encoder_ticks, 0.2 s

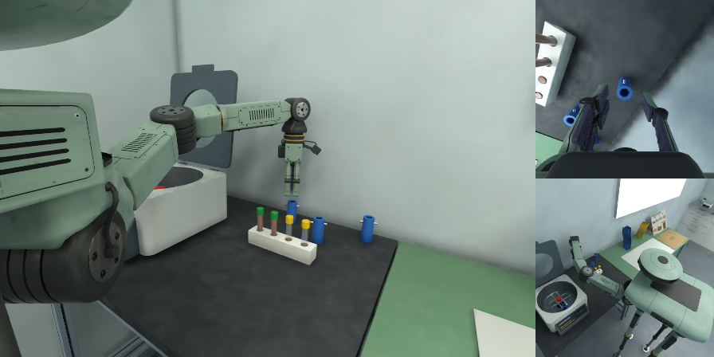R joints -25 107 92 63 73 96 32, 853 -85 123, 0 0 -100, 94 33 0, 52. Torso joints 617. Base. Camera 68 -323 385, 89 36 -27, 38 -92 2
1769,3271,3099,2760,2882,3141,2411,52,617,0,0,2048

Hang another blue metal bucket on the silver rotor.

1768,3264,3103,2767,2887,3130,2407,52,617,0,0,2048
